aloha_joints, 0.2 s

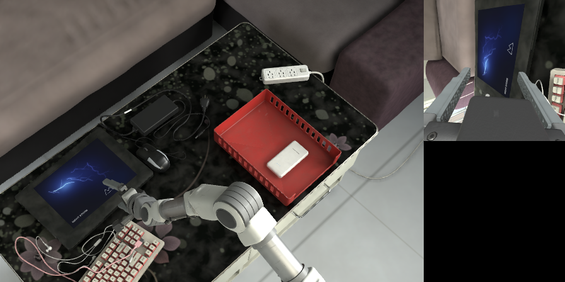R joints -1 56 11 91 32 -20 56, 729 93 146, 76 2 -64, -64 -2 -77, 80. Torso joints 24. Camera -25 504 1831, 35 -38 -86, -69 -73 4
[-0.025, 0.973, 0.199, 1.597, 0.563, -0.357, 0.979, 1.00, 0.024]

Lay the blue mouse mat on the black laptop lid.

[-0.036, 0.916, 0.184, 1.637, 0.593, -0.337, 0.969, 1.00, 0.024]
